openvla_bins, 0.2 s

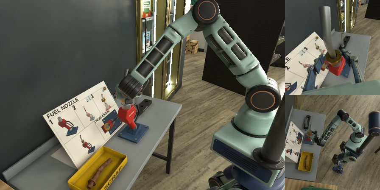R -85 5 911, -16 12 98, 98 -9 17, 73. Camera 720, 0 -88 -47

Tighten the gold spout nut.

129 128 129 128 63 94 134
